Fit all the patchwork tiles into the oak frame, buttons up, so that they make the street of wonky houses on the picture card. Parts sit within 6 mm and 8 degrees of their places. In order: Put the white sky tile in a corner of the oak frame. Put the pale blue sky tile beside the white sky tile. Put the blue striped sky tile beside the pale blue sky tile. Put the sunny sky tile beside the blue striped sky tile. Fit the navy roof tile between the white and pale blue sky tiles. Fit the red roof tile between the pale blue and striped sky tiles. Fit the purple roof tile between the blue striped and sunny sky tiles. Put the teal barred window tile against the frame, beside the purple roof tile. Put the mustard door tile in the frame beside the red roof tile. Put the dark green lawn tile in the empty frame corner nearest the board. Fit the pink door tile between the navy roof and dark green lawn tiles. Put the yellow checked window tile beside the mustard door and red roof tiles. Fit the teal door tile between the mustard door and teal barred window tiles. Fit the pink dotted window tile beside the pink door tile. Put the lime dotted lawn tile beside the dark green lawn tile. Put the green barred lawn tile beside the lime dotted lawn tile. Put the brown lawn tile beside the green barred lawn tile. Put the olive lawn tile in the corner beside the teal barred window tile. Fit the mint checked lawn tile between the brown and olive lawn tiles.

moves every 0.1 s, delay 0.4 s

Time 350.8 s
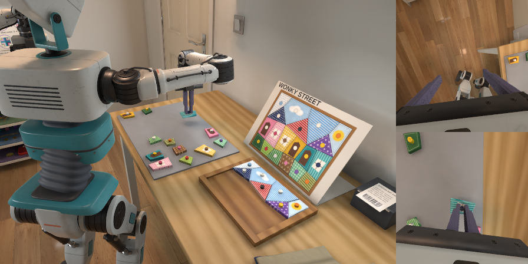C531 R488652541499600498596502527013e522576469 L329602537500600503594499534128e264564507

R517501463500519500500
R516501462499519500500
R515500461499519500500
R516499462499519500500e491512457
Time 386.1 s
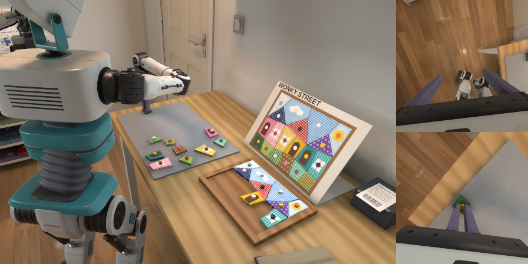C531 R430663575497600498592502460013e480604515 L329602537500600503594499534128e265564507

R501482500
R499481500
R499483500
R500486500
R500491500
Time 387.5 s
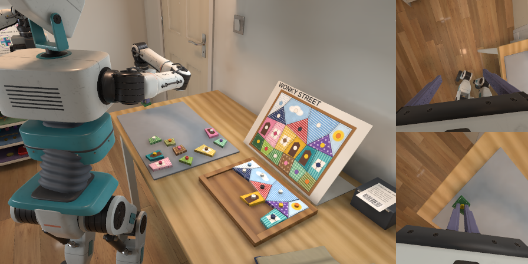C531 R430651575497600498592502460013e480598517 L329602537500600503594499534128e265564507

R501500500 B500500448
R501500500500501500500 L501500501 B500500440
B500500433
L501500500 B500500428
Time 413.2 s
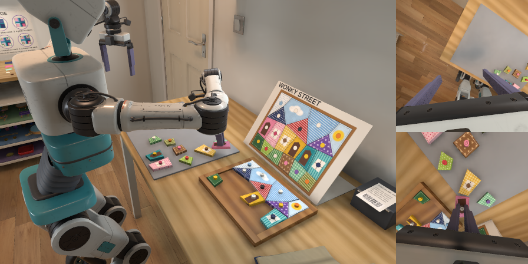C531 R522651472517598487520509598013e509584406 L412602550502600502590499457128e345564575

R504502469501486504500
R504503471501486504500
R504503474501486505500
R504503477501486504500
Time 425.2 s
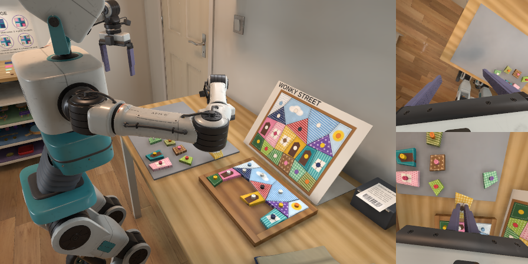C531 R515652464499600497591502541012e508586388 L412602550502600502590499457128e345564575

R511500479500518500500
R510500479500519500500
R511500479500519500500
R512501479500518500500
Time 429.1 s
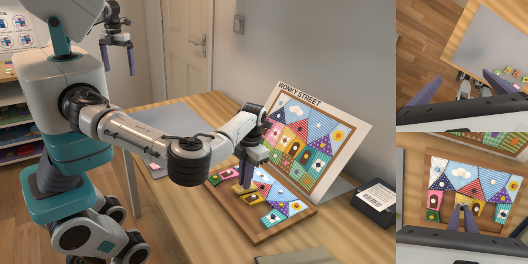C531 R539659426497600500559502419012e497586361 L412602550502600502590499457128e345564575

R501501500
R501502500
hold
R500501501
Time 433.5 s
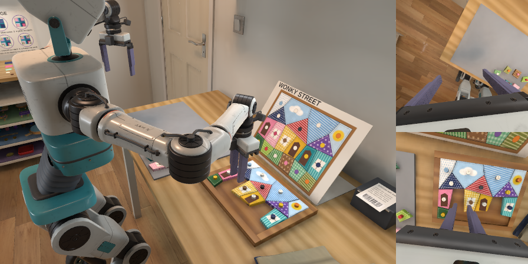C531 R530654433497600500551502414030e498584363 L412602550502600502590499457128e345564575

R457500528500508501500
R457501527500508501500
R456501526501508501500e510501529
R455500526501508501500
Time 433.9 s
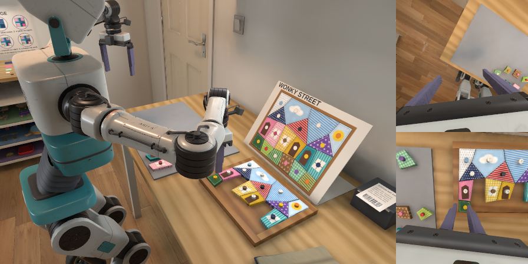C531 R515654444498600500541501409030e500585368 L412602550502600502590499457128e345564575

R454500526500508500500
R453502525500508500500
R454500525500508501500
R455499523500508501500
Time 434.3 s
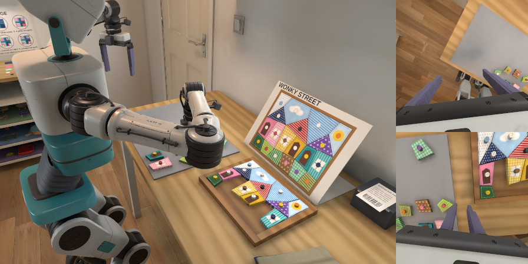C531 R496654456497600501530501405030e505587379 L412602550502600502590499457128e345564575

R459499519500508500500e501502543
R465500515501508500500e498501537
R474502511501507501500
R483504508500506501500
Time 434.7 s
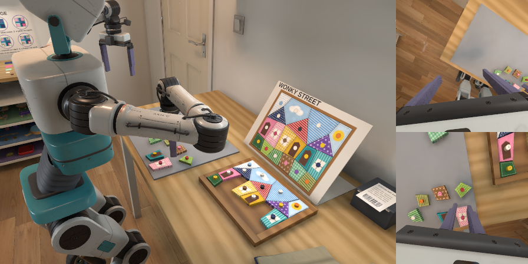C531 R473654468498600501517501401030e509590404 L412602550502600502590499457128e345563575

R491509505500504501500
R497513503500503501500
R499515501
R499514501
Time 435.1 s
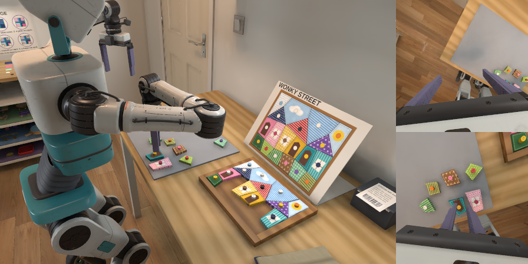C531 R460654473498600502507502400030e508591415 L412602550502600502590499457128e345564575

R500510501
R500507500
R500504500
R500502500
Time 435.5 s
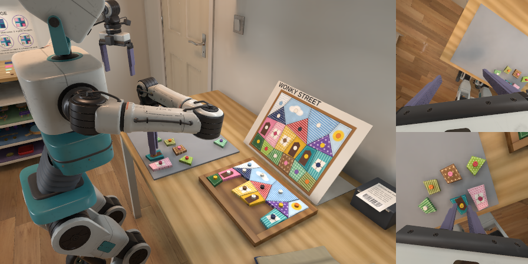C531 R458659475497600501502501400030e507594417 L412602550502600502590499457128e345564575

hold
hold
hold
R501501500
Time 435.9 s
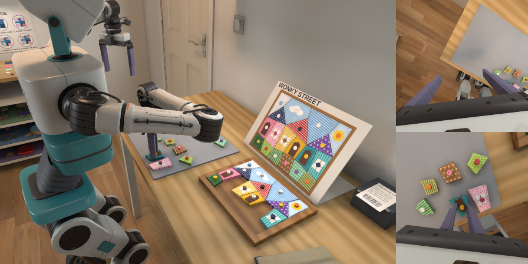C531 R458662475497600502502502400030e507596417 L412602550502600502590499457128e345564575

R501502500
R500502500
hold
hold
R500501500500500500470
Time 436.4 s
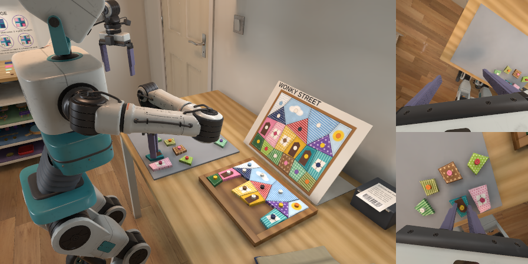C531 R458663475497600502502502400030e507597417 L412602550502600502590499457128e345564575

hold
hold
hold
hold
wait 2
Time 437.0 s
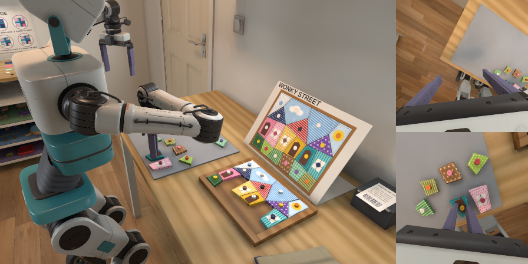C531 R458663475497600502502502400014e507597417 L412602550502600502590499457128e345564575

hold
R500494500
R500486501
R501481501500498500500
R503481499500496500500
R507484497500492500500
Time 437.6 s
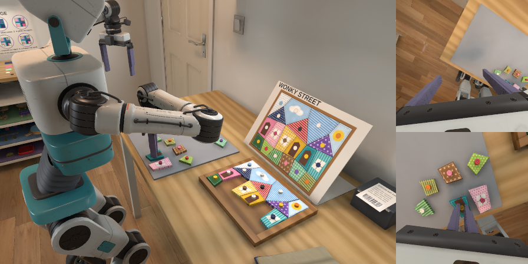C531 R458663475497600501502502400012e507597417 L412602550502600502590499457128e345564575

R510489495500488500500
R514493494500484500500
R518497492500482500500
R522500489500481500500
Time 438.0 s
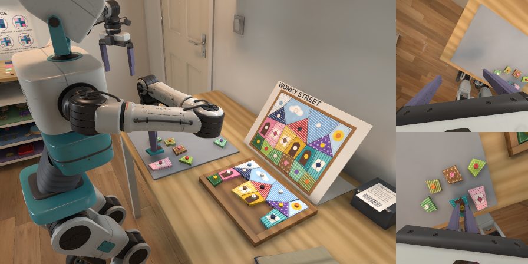C531 R459655475497600502506502400012e507593417 L412602550502600502590499457128e345564575

R524501487500481500500
R524500487500481499500
R524500488500481499500
R525500488500481500500
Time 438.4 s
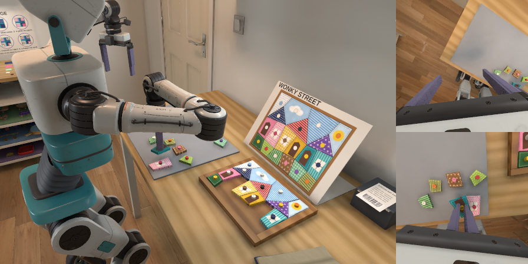C531 R465653472497600501531502405012e509590410 L412602550502600502590499457128e345564575

R526500487499481500500
R525500487499481499500
R524500486500480499500
R525500485500480500500
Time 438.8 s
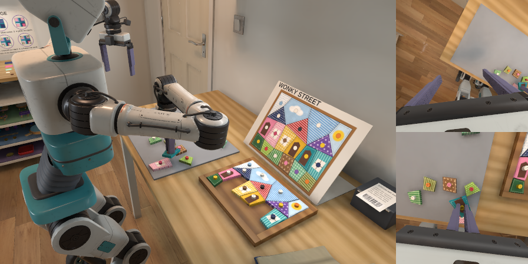C531 R475653467497600500557502418012e509589398 L412602550502600502590499457128e345564575

R525500486500481500500e495494477
R524500487500481500500e495494480
R524499487500481500500
R524499486500481500500
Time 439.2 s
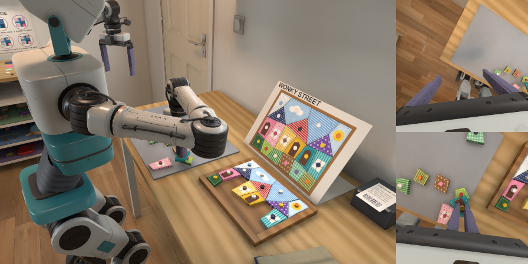C531 R485653461497600499579502438012e507588388 L412602550502600502590499457128e345564575

R524499485500481500500
R523500484500480499500
R523500484500480499500
R522500484499481500500
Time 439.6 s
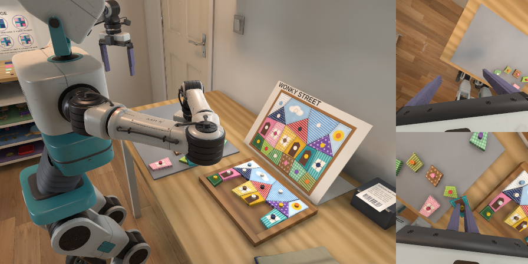C531 R497652454497600498594502467012e504586376 L412602550502600502590499457128e345564575

R521499484499481500500
R522499482500481500500
R523500481500481500500
R523501482500480500500
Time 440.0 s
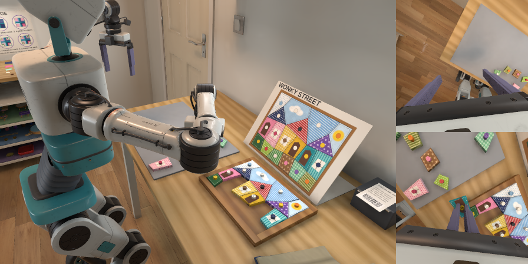C531 R505652447498600498600502492012e502585371 L412602550502600502590499457128e345564575

R522501484500480499500
R521500483500481499500
R520500482500481500500
R519500481500481500500
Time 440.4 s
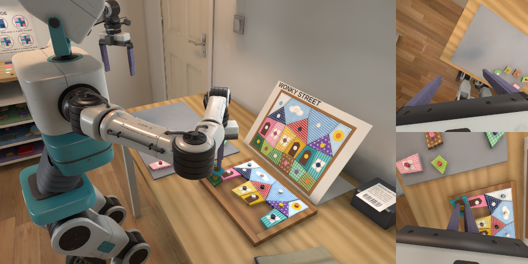C531 R516652437498600497597503525012e499584364 L412602550502600502590499457128e345564575

R518500481499481499500
R518500480499480499500
R518500480500480500500
R518500480500481500500
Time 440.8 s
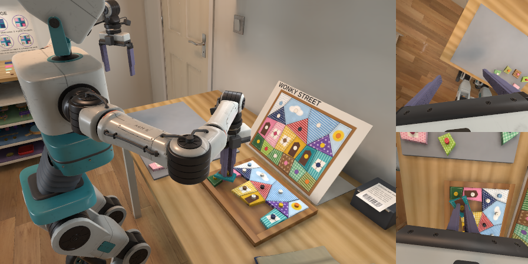C531 R524652430499600497587502549012e497584361 L412602550502600502590499457128e345564575

R518499480499481500500
R518499479499481500500e497495495
R517499478500481500500
R516501478500481500500
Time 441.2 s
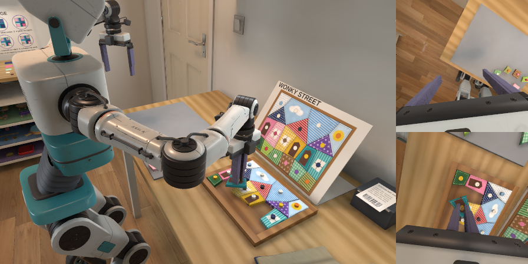C531 R532652421500600497569502572012e494584358 L412602550502600502590499457128e345564575

R516503479500480500500
R515504482500480499500
R513505484500481499500
R510506487499483500500
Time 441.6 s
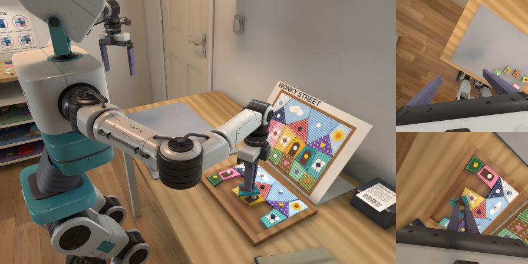C531 R540652411501600497545502589012e493582356 L412602550502600502590499457128e345564575

R507505490499486500500
R504504494500490500500
R503503496500494500500
hold
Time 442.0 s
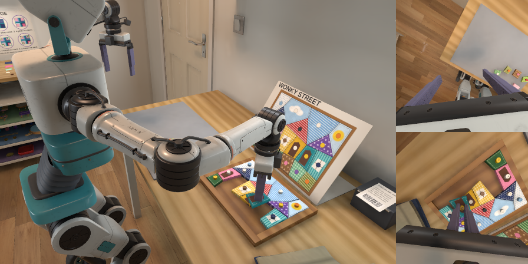C531 R546654402502600498518502598012e492583355 L412602550502600502590499457128e345564575

hold
hold
R500501500
R500503499
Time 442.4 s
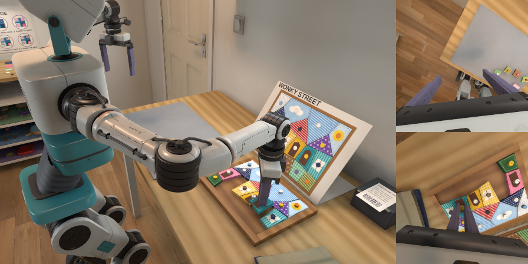C531 R548656399502600497504503600012e492583355 L412602550502600502590499457128e345564575

R500504499
R500503499
R501502500
R501502501
R501502501
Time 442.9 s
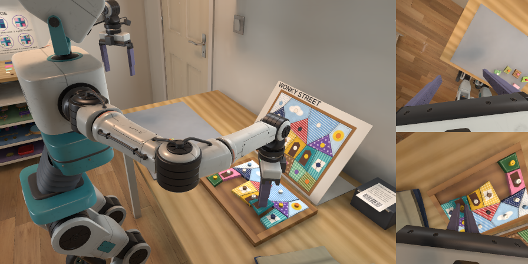C531 R549657399502600497504503600012e492583355 L412602550502600502590499457128e345564575

R500502500
R500501500
hold
hold
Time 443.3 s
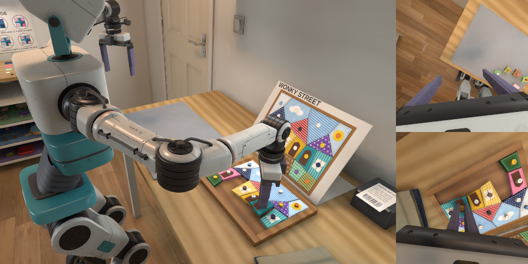C531 R549658399502600497504503600012e492583355 L412602550502600502590499457128e345564575

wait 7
R500501500500499500500
R500502501
R500502500
R500503500
hold
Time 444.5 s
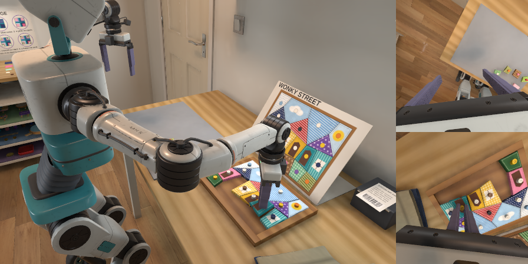C531 R549658399502600497504503600012e492584355 L412602550502600502590499457128e345564575

R500502500
R500502500
R500502499
R500502499
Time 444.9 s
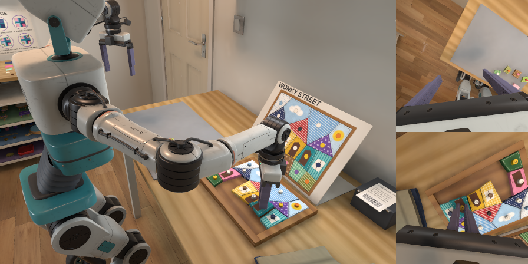C531 R549659399502600497503503600012e492584355 L412602550502600502590499457128e345564575

hold
R500502500
R500502500
R501502501
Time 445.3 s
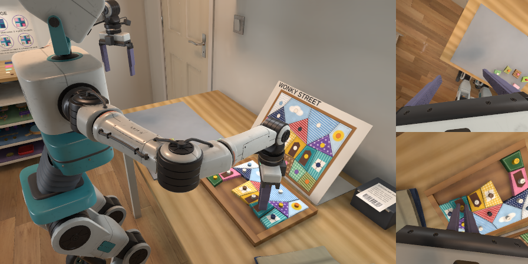C531 R549660399502600497503503600012e492584355 L412602550502600502590499457128e345564575

hold
R501501501
R502501501
R502501501
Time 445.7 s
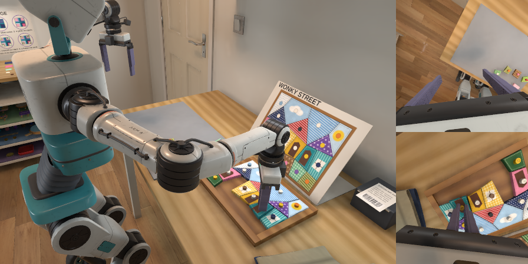C531 R549661399502600497503503600012e492584355 L412602550502600502590499457128e345564575

R502501501
hold
hold
R500501500
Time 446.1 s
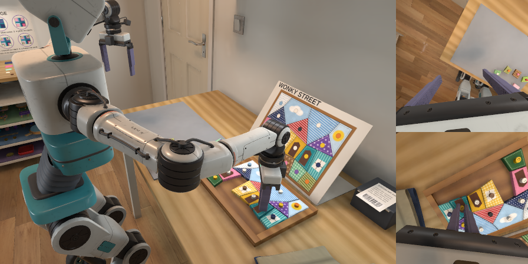C531 R550661400502600497503503600012e493584356 L412602550502600502590499457128e345564575

hold
hold
hold
R500500501
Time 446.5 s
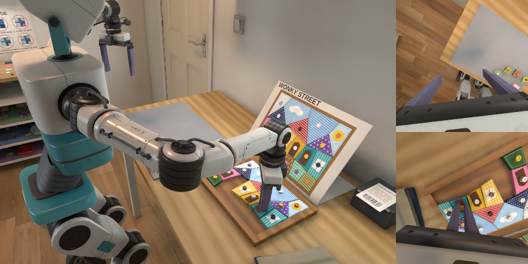C531 R550662400502600497503503600012e493584356 L412602550502600502590499457128e345564575

hold
hold
hold
hold
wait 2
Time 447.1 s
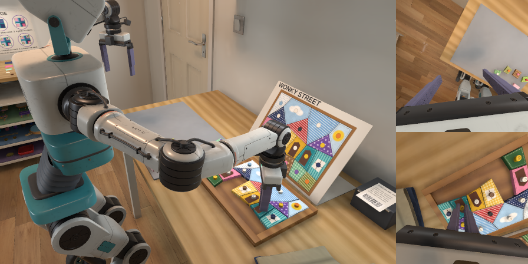C531 R550662400502600497503503600012e493585357 L412602550502600502590499457128e345564575

hold
hold
R500500500500500500518
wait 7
R500493500
R500486500
R497484501
R493486503
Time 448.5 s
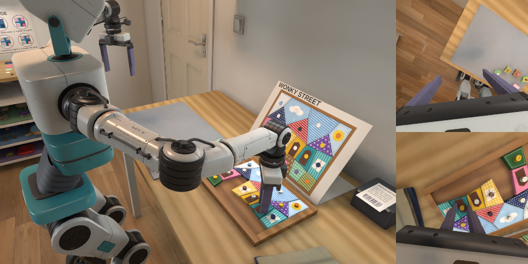C531 R550662400502600497503503600030e493585357 L412602550502600502590499457128e345564575

R487490508
R479494515
R470497521500499500500
R463499525
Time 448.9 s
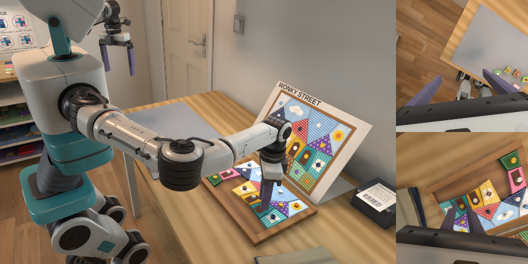C531 R550657400502600497503503600030e493584356 L412602550502600502590499457128e345564575

R458500528
R455500529501499501500
R453501529
R452501529
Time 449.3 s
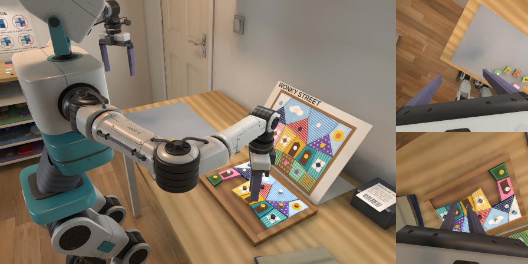C531 R541654406503600497503503600030e491583354 L412602550502600502590499457128e345564575

R452501530500499501500e509499510
R453501531
R455500531
R455499530500499501500
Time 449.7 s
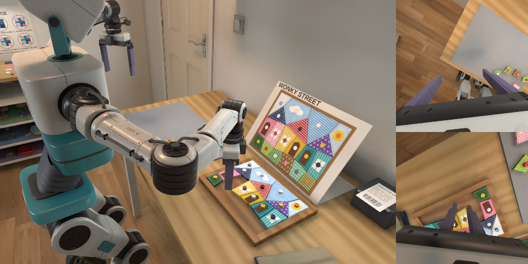C531 R521654419503600498502502600030e490583353 L412602550502600502590499457128e345564575

R454498532
R452499533501499501500e521502539
R451500531e520502543
R453499528500499501500
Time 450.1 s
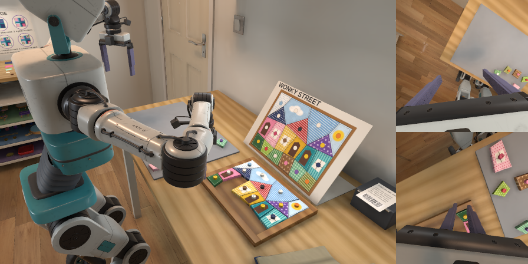C531 R500654432503600497501503600030e495584359 L412602550502600502590499457128e345563575

R459499525
R467501521
R477502516
R485504511501499501500
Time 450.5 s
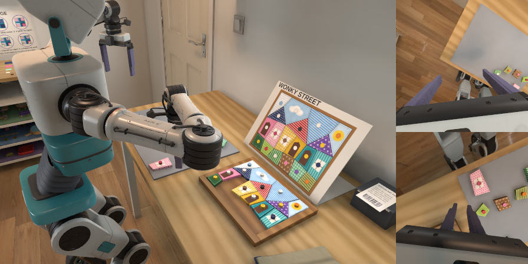C531 R477654447503600498499502600030e506586382 L412602550502600502590499457128e345564575

R492508507
R496513503
R499515501500500500500
R500515500
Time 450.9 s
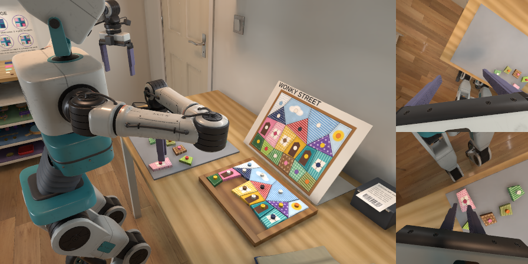C531 R465654455503600497499503600030e509588395 L412602550502600502590499457128e345564575

R500511500
R500507499
R500504500
R500503500
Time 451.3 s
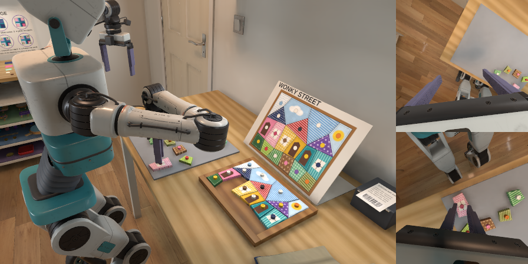C531 R462660456502600498498503600030e509592398 L412602550502600502590499457128e345564575

hold
hold
hold
R501500500500500500470
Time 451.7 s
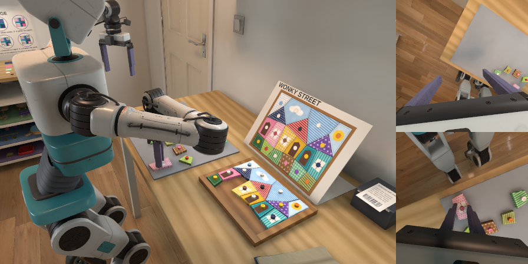C531 R462663456502600498498502600030e508593398 L412602550502600502590499457128e345564575

hold
hold
hold
hold
hold
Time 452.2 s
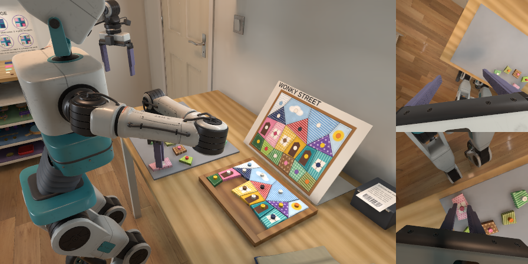C531 R463663456502600498498502600030e508593398 L412602550502600502590499457128e345564575

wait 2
R499493500
R499486500
R501482500500504500500
R502481500500508500500
